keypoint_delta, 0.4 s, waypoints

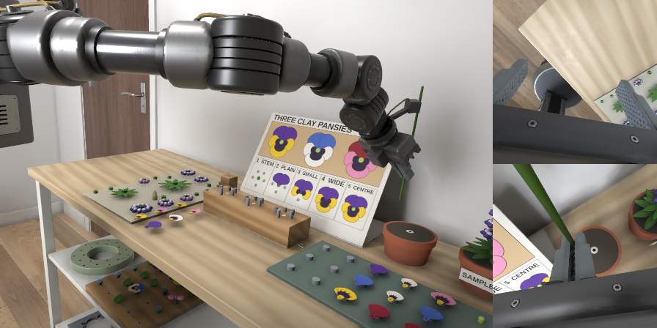R 364 202 750, 65 69 32, 44 0 -90, 4. L -599 83 1274, 0 100 0, 100 0 -6, 110. Base. Camera 399, 2 26 97, 100 -6 0

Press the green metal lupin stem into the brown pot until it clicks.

R531560493506499493501498500 L500500501500501499500501499 B500500500
